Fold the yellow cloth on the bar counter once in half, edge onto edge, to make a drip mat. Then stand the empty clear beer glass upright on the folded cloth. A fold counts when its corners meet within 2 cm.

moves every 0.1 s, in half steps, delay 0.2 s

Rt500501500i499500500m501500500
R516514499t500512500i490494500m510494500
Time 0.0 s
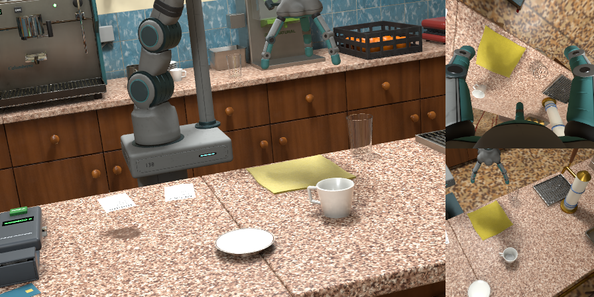C516 R547572686500600500597500525185t500394679i591553679m409553679e465515755

R541536499
R556552500t500510499i491495499m509495499
R561552500t500507499i491495499m509495499
R559552499t500506500i490494500m510494500
R559552499t500506500i490494500m510494500
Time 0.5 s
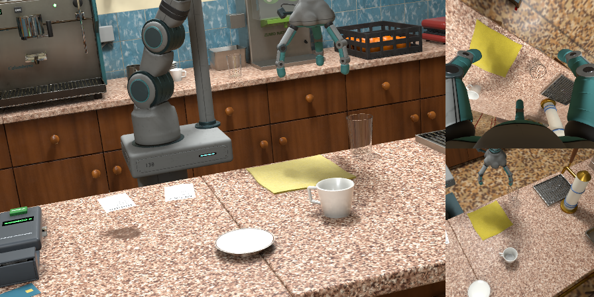C516 R556580686500600500597500525165t500407679i580546679m420546679e471518753

R559552499t500506500i489494500m511494500
R555552499t500507500i490494500m510494500
R550552499t500508500i490494500m510494500
R547552500t500508500i490494500m510494500
R541554499t500509500i490494500m510494500
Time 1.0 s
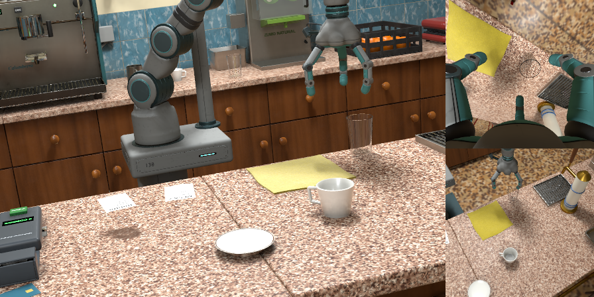C516 R571595686499600500597501525134t500418679i564537679m436537679e484527749

R534554500t500509500i496498500m504498500
R522540500t500509500i496498500m504498500
R509518500t500509500i497498500m503498500
Rt500499500i499499500m501499500
Rt500509499i487492498m513492498
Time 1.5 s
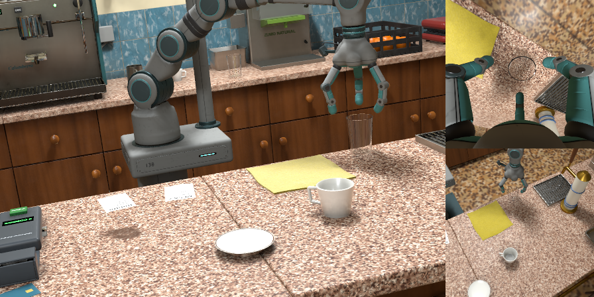C516 R581608686500600500597500525109t500432679i554531679m446531679e492535746

Rt500505500i499499500m501499500
Rt500505500
R500506500t500502501i505503501m495503501
R502524501t500501500
R502542501
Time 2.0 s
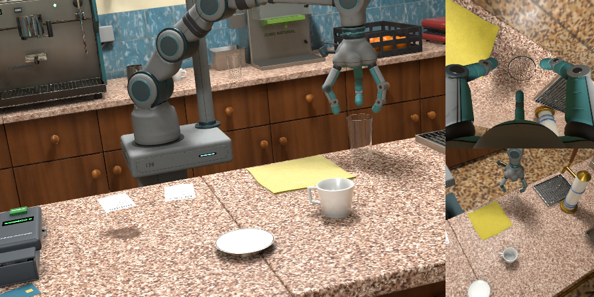C516 R581608686500600500597500525099t500439679i551529679m449529679e492535746

R500548500
R500548500
R499548502
R500542500
R500522500
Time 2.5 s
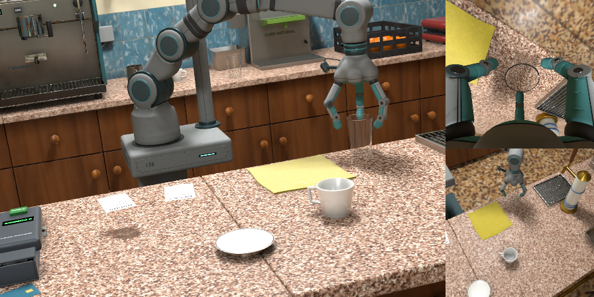C516 R581620686500600500597500525099t500440679i551529679m449529679e493536746

hold
hold
hold
Rt500508500i493496500m507496500
Rt500512500i489494500m511494500
Rt500512500i489494500m511494500
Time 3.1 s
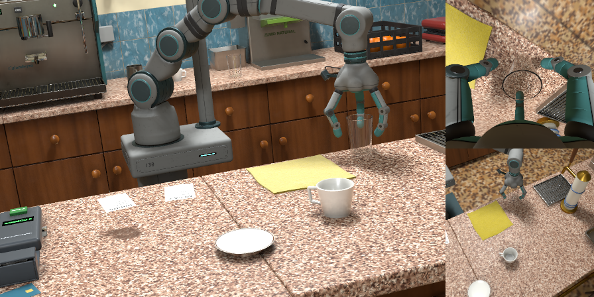C516 R581624686500600500597500525099t500440679i551529679m449529679e494537746

Rt500512500i489494500m511494500
Rt500512500i489494500m511494500
Rt500512500i489494500m511494500
Rt500512500i501500500m511494500
Rt500500499i495498498m505498498
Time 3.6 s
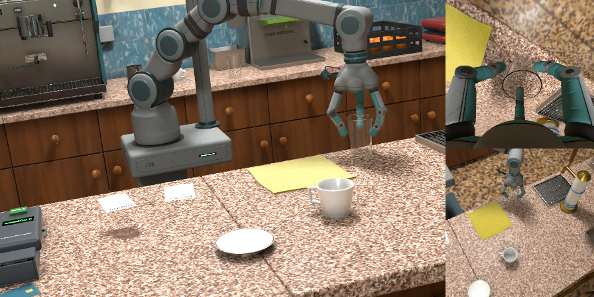C516 R581624686500600500597500525065t500458679i537522679m463521679e494537746

Rt500505496i487493494m512494494
Rt500510494i478488490m518489490
Rt500513495i478489491m519489491
Rt500513495i478491491
Ri479491492
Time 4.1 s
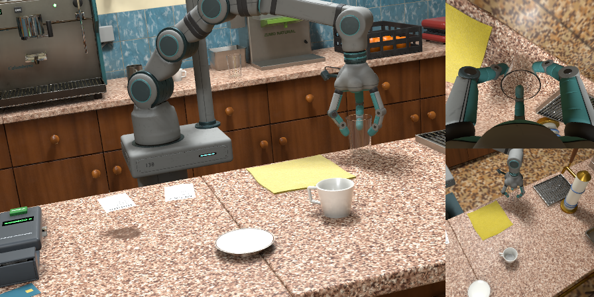C516 R581624686500600500597500525058t500462678i536519678m466518679e494537746

hold
hold
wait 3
R500496500
hold
hold
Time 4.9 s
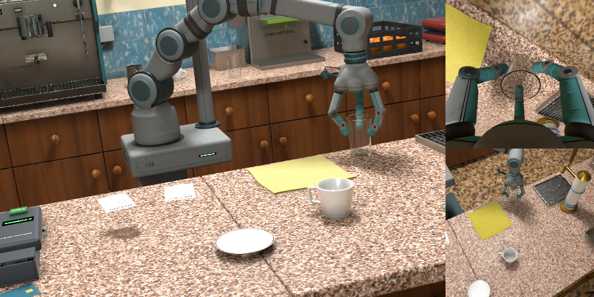C516 R581624686500600500597500525058t500463678i535519678m466518679e494537746

hold
R506478501
R516460504
R538464513
R559484522i479491492m520492492
R568496524
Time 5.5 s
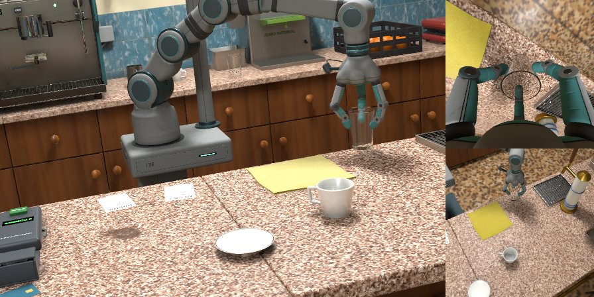C516 R584618686500600500597500525057t500463677i536519678m465517679e494538746

R568502522m522494491
R551514515
R531524509
R516524504
R506520501t500509497i478492492m522494491
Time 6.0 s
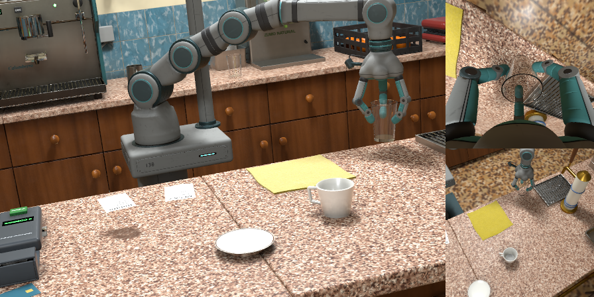C516 R600621692499600500597501525056t500465677i536519679m466518679e508555746

R500512500
hold
hold
hold
Ri477493492m522494491
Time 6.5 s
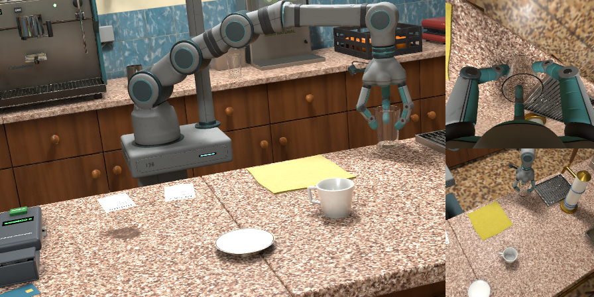C516 R601624692500600500597500525056t500466677i536519679m466518679e508556746

hold
hold
R500500500
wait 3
Rt500504498i488497496m512497496
Rt500499500i499500500m501500500
Rt500498500i502501500m498501500
Rt500496500i503502500m497502500
Rt500488501i508505500m492505500
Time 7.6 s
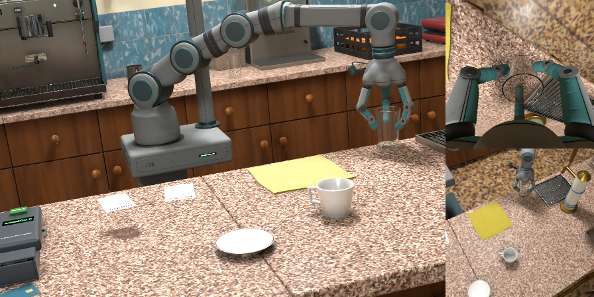C516 R601624692500600500597500525059t500465677i537520679m465519679e508556746

Rt500481501i513509499m486509499
Rt500485501i509507499m488508499
Ri504504500m494505500
Rm499501500
hold
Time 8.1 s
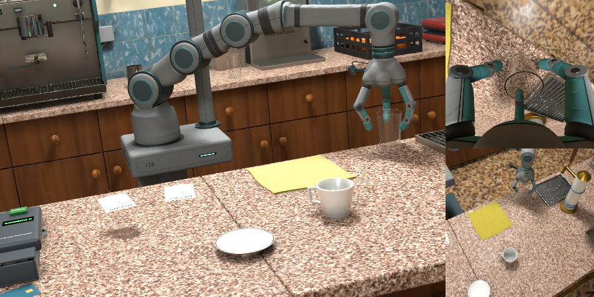C516 R601624692500600500597500525091t500446678i549528679m451528678e508556746

Rt500499501
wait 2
R498478499
R498456499
R500444500
R500448500
R500446500
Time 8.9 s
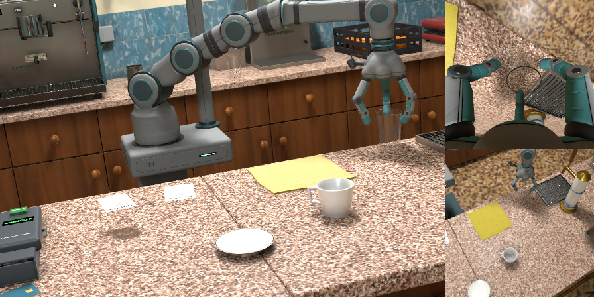C516 R601616692500600500597500525093t500444679i549528679m451528679e508556746

R500452500
R500472500
R499492502
hold
hold
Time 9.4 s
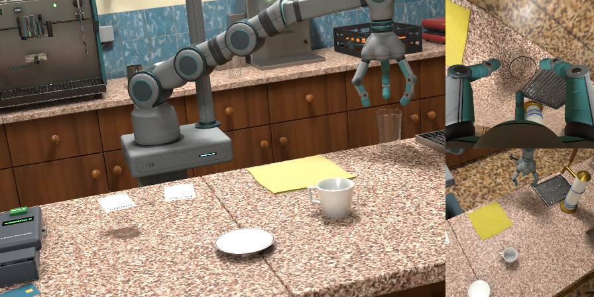C516 R601607692500600500597500525093t500444679i549528679m451528679e511562745

R476500481499500502500t500507500i494497500m505497501
R452500462498498504500t500513500i489494500m510494501
R441498453498498504500t500513500i489494500m510494500
R434504450499498506500t500512500i489493500m511494500
R423500440498500508500t500506500i495497500m506497500
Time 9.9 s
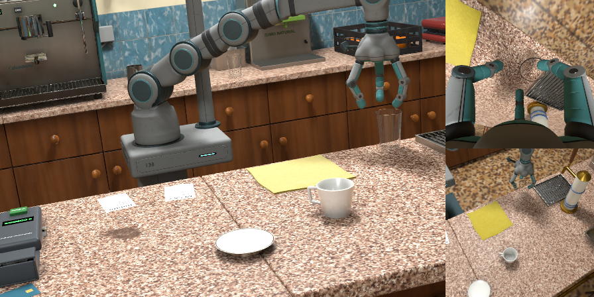C516 R594606687498600499596502526077t500453679i542525679m457524680e507554744

R419502435497500510500i495497500m505497500
R420506438495498513500t500503499i496498499m504498499
R421516443494498520500t500501500i498499500m502499500
R426524452492498528500m501499500
R441532467490498533500t500499500
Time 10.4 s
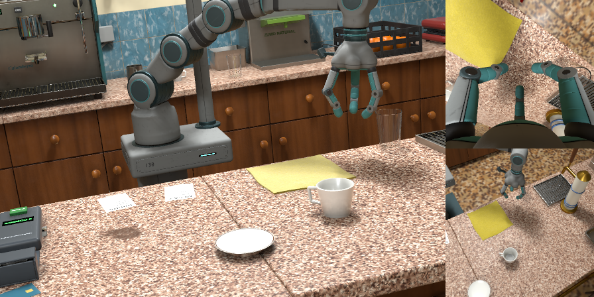C516 R570609669487599496595514527056t500463679i532519679m467519679e496543738

R458536480489500535500
R470538489489500537500
R475540492490500536500
R480542494489500535500
R486544497489500535500
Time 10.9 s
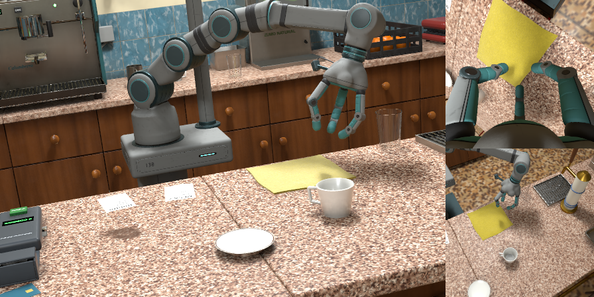C516 R557618662457589488586545525056t500462679i533519679m467519679e502554736

R493548501491500531500
R498548499492500528500
R502538501492500523500
hold
R500504500
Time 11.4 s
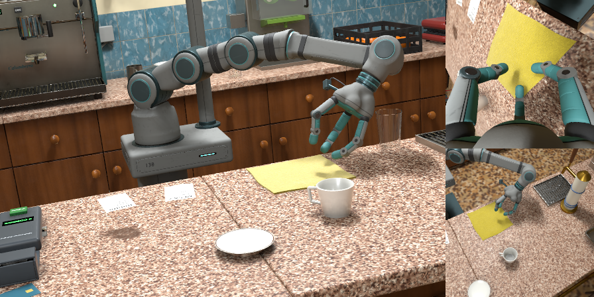C516 R555629662436574482571567521056t500462679i533519679m467519679e510571736

R498498499500500500500
hold
hold
R500510500
R500520500
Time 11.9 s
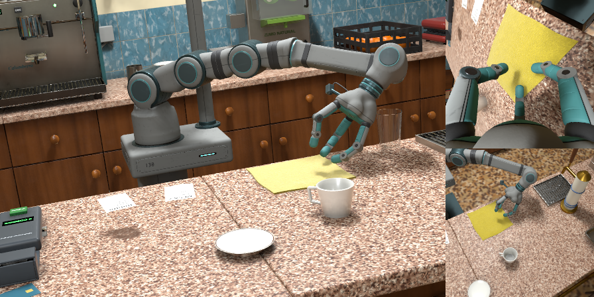C516 R555630662433572481569569520056t500462679i533519679m467519679e512577736

R500522500
R500518500
R500516500
R500514500
hold
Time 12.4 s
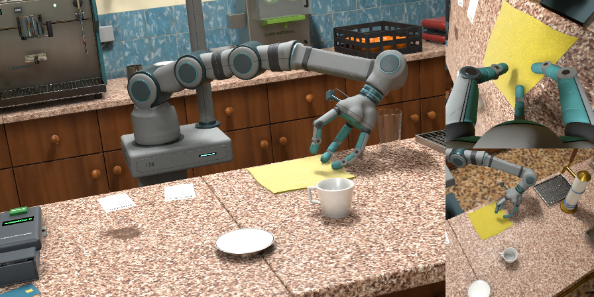C516 R555635662433572481569569520056t500462679i533519679m467519679e512578736

Ri500501500
Ri500502500m500502500
Ri500503500m500503500
Rt500505500i496500500m505500500
R500504500
R502504501t500505500m504499500
R502504501t500505500i496500500m504499500
R502504501t500505500i496500501m504499501
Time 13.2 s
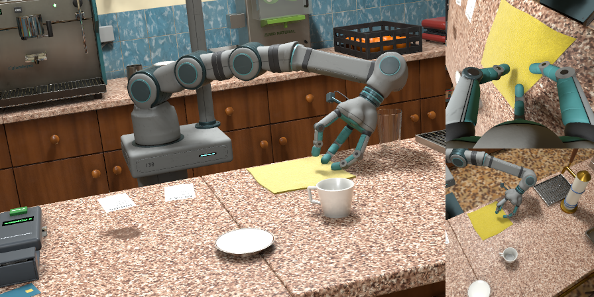C516 R555636662433572481569569520047t500466679i530515678m471516678e512579736

R504506502t500505500i496500501
Rt500505500i496500500m504499500
R503506499t500505500i495499500m505499500
R503506499t500505500m505499500
R502506501t500505500i496500501m505500500
